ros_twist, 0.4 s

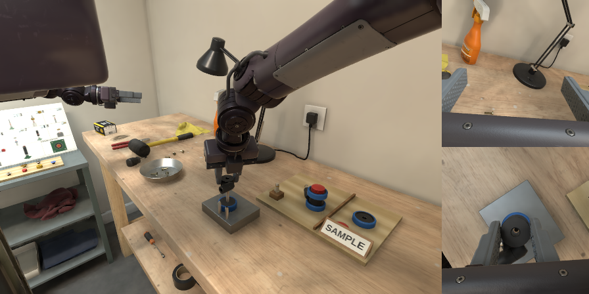R 360 -105 117, 24 35 -91, 83 -55 1, 33. L 394 397 244, 89 -42 -16, -35 -88 32, 110. Base. Camera -2 -462 415, 64 67 -39, 72 -70 -2

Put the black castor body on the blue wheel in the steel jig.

right_twist: {linear: {x: -0.001, y: 0.001, z: -0.016}, angular: {x: 0.02, y: 0.01, z: 0.02}}
right_gripper: {position: 0.000}
left_twist: {linear: {x: 0.000, y: -0.001, z: 0.000}, angular: {x: 0.00, y: 0.00, z: 0.00}}
left_gripper: {position: 0.110}
cmd_vel: {linear: {x: 0.000, y: 0.000}, angular: {z: 0.000}}
